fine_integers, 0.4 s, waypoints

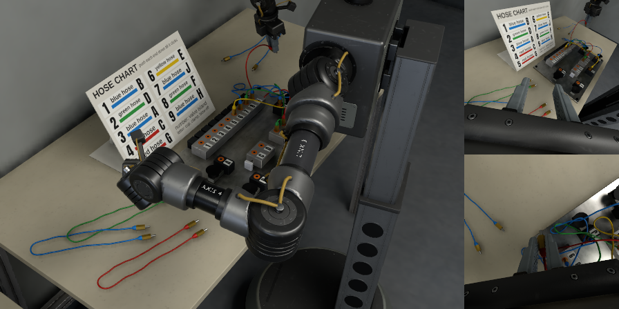R 350 -360 191, -14 -19 -97, -80 60 0, 13. L 385 436 329, 30 -81 -50, -94 -34 0, 40. Base. Camera -115 1291 1232, 26 -70 -67, -93 -36 1
34965,-35983,19130,13049,-26145,1590,1341,38518,43560,32911,18938,-13312,10960,4048,0,0,0

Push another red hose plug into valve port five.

40205,-21126,19946,17639,-27593,-1426,41,38553,43602,32887,18934,-13307,10961,4048,1,0,2
